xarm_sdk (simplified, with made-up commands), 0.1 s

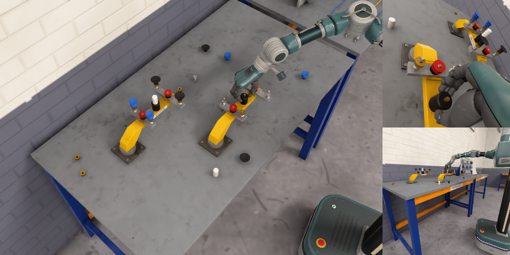R 658 28 993, 0 3 -100, 69 72 2, 29, tips 14 22 124, 25 66 125, 6 67 124, -10 43 56, -22 41 51. Base. Camera 361 972 2155, 29 -50 -82, -88 -48 -2
arm.set_servo_cartesian([657.7, 28.1, 992.6, 178.9, -1.2, 136.2])
arm.set_gripper_position(255)
arm.move_thumb(13.8, 22.5, 124.1)
arm.move_index(25.4, 65.8, 125.3)
arm.move_middle(5.8, 66.7, 124.4)
arm.move_ring(-10.2, 43.4, 55.8)
arm.move_little(-22.5, 41.4, 50.6)
base.move(0.0, 0.0, 0.0)

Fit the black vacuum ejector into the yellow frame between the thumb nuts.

arm.set_servo_cartesian([657.7, 27.4, 1005.7, 179.0, -1.2, 136.2])
arm.set_gripper_position(377)
arm.move_thumb(14.8, 16.7, 124.4)
arm.move_index(24.9, 74.9, 125.3)
arm.move_middle(5.8, 75.7, 124.9)
arm.move_ring(-10.2, 41.9, 58.8)
arm.move_little(-21.5, 40.4, 53.6)
base.move(-0.1, -0.1, 0.0)
